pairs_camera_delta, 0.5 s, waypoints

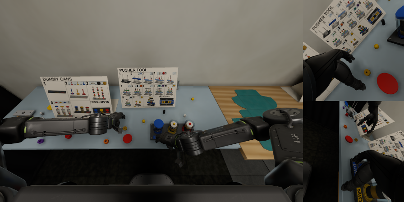R 68 242 554, 0 64 77, -83 -44 36, 72, tips 13 -3 105, 20 82 105, 5 81 105, -8 34 55, -18 33 50. L -182 134 596, 0 64 77, -17 76 -63, 73, tips 12 3 105, 20 -82 105, 6 -82 106, -8 -34 55, -18 -33 50. Base. Head 0 50. Camera 653, 0 -64 -77

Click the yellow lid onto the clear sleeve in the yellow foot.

R: position x=+2 y=+0 z=+0 rotation rx=+0.0 ry=+0.2 rz=+0.4 grip=+1 thumb thumb_x=+0 thumb_y=+0 thumb_z=+0 index index_x=+0 index_y=+0 index_z=+0 middle middle_x=+0 middle_y=+0 middle_z=+0 ring ring_x=+0 ring_y=+0 ring_z=-1 little little_x=+0 little_y=+0 little_z=+0 | L: position x=+2 y=+0 z=+0 rotation rx=+0.1 ry=-0.2 rz=+0.1 grip=-1 thumb thumb_x=+0 thumb_y=+0 thumb_z=+0 index index_x=+0 index_y=+0 index_z=+0 middle middle_x=+0 middle_y=+0 middle_z=+0 ring ring_x=+0 ring_y=+0 ring_z=+0 little little_x=+0 little_y=+0 little_z=+0 | base forward=+9 left=+41 turn_left=+0.0
